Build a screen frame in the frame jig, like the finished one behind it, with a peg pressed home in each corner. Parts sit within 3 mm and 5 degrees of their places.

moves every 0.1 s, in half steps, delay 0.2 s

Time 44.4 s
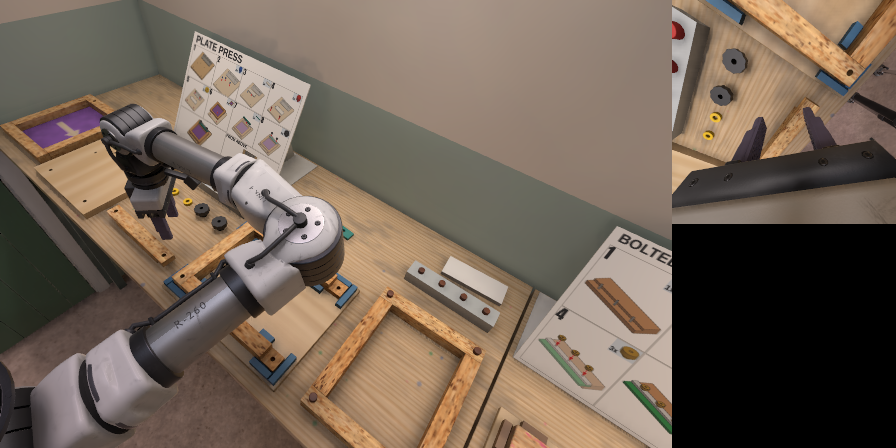C548 R425641368499600500509500400052e499582315

R467502508501536501500
R467504508501534501500
R467506508500534500500
R467506508500536500500
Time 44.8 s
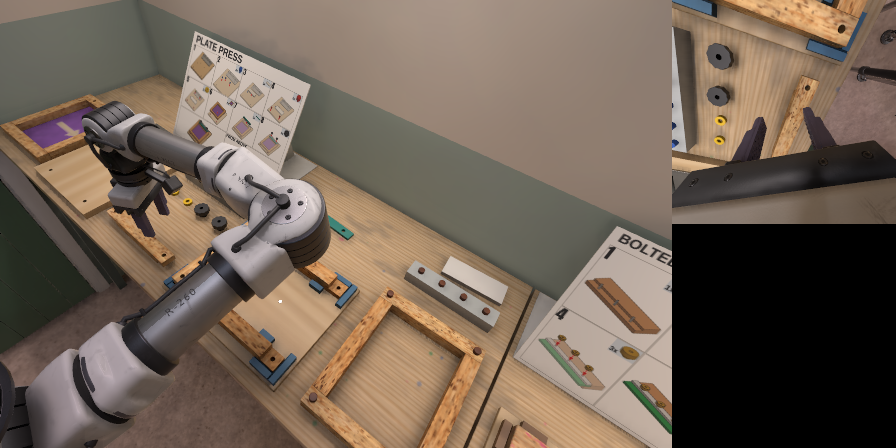C548 R418641369499600500483500401052e494579320

R467506508500536500500
R466506506500534500500
R466508506500534500500
R470524505500530500500
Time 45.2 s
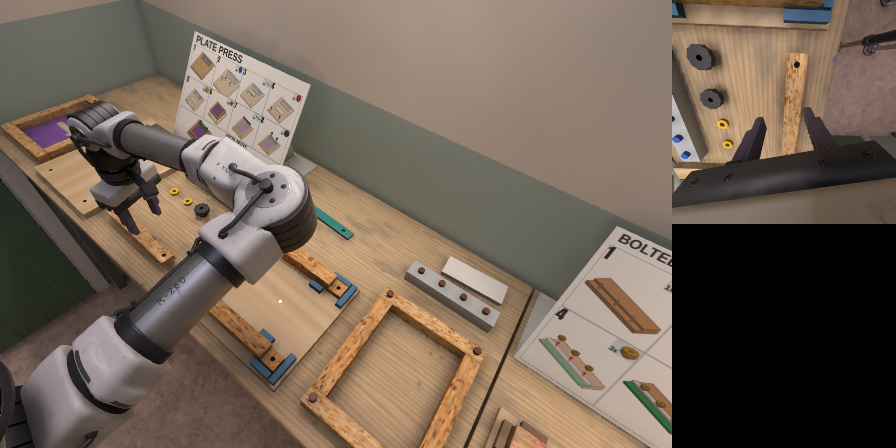C548 R410643371500600500456500410052e487578325

R476542506500526500500
R484554503501516501500
R490554501
R497546497500502500500
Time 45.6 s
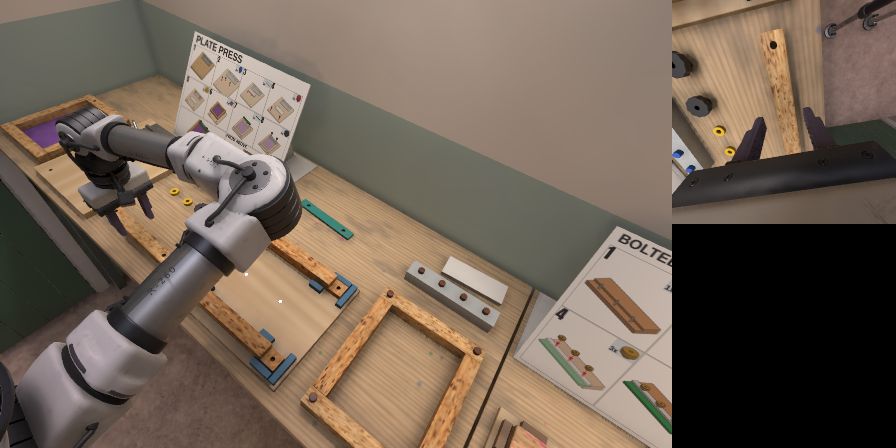C548 R404649372500600500438500421052e483580329

R499536499
R500522500
R501510501
hold
